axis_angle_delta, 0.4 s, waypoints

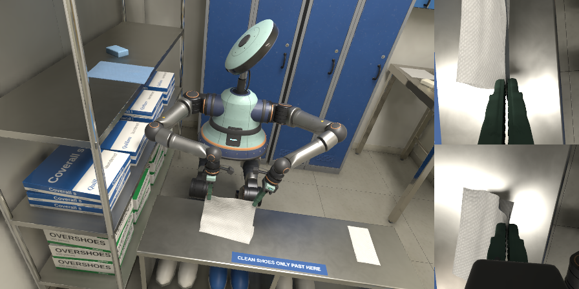R 423 -79 576, 8 1 -100, -100 -1 -8, 2. L 428 129 579, 9 -34 -94, -100 -1 -9, 3. Camera 1379 -42 1541, -82 -2 -58, -10 99 9

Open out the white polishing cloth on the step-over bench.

right position: 9.7 -1.4 12.9; rotation: 0.00 -1.00 0.00 15.6; gripper: 0.0
left position: 9.7 -1.5 13.1; rotation: 0.03 -1.00 0.00 15.1; gripper: 0.6
